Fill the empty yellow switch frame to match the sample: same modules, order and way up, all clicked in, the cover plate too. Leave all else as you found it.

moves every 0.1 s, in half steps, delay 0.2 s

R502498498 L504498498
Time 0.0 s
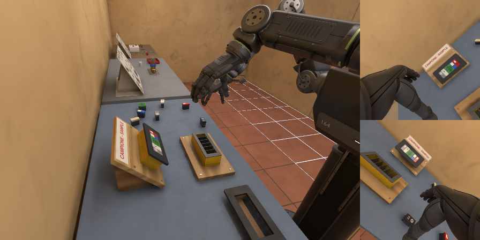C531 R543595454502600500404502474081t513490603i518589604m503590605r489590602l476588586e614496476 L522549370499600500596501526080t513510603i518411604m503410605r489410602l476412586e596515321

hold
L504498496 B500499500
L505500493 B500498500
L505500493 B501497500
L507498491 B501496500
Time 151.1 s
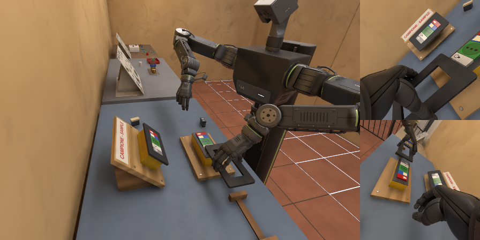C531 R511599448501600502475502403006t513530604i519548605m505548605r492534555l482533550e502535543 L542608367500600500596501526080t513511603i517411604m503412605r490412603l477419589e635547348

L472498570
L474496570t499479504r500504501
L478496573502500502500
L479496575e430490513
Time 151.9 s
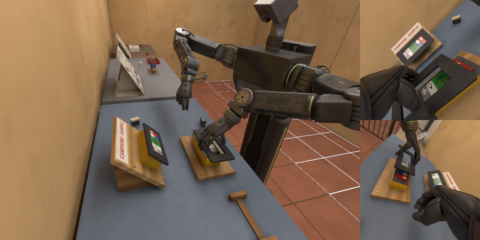C531 R511599448501600502475502403006t513530604i519548605m505548605r492534555l482533550e502535543 L533607391499600500596501526080t512511603i517411604m503412605r489412602l477419589e613544349

L489516537
L493512527
L496508520
L498504512
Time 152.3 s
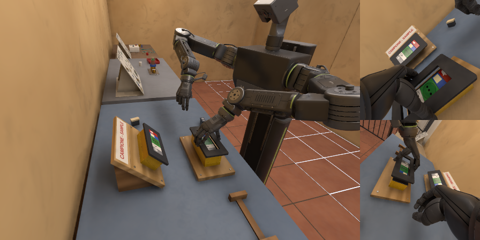C531 R511599448501600502475502403006t513530604i519548605m505548605r492534555l482533550e502535543 L530610400499600500596501526080t512511603i517411604m503412605r489412602l477419589e603545352

hold
hold
hold
hold
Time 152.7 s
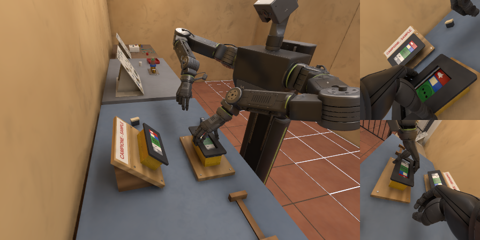C531 R511599448501600502475502403006t513530604i519548605m505548605r492534555l482533550e502535543 L529611401499600500596501526080t512511603i517411604m503412605r489412602l477419589e600546353

hold
L504498501
L504498501498500500500
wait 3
L502500498500500498500
L502502498503500496500
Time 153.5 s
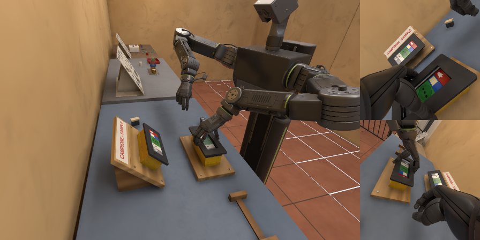C531 R511599448501600502475502403006t513530604i519548605m505548605r492534555l482533550e502535543 L529611401499600500596501526080t512511603i517411604m503412605r489412602l477419589e600546353

L502504498503502496500
L502504500
L502504500
L502506500
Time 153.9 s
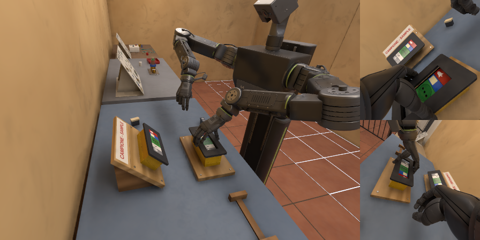C531 R511599448501600502475502403006t513530604i519548605m505548605r492534555l482533550e502535543 L529612401501600501597499526080t512511603i517411604m503412605r489412602l477419589e600546353

L502506500
L502506500
L502504500
L504506501
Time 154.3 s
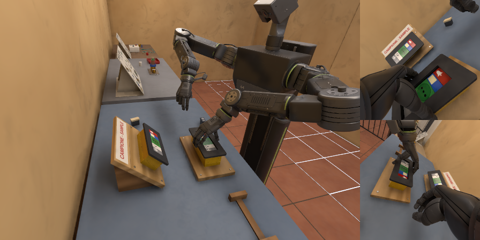C531 R511599448501600502475502403006t513530604i519548605m505548605r492534555l482533550e502535543 L529613401501600501597499525080t512511603i517411604m503412605r489412602l477419589e600547353

L502508500
L502498500
hold
hold
Lt501479504i500512503m501507501
